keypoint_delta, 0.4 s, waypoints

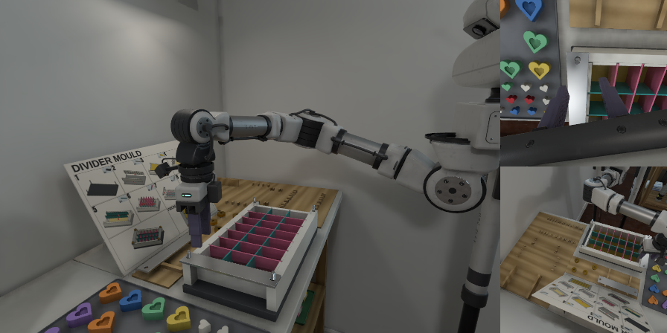R -109 270 516, 0 100 0, 17 0 99, 44. Base. Camera 397, -1 24 97, 100 3 0

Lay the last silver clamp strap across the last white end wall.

R455502544532499503470499498
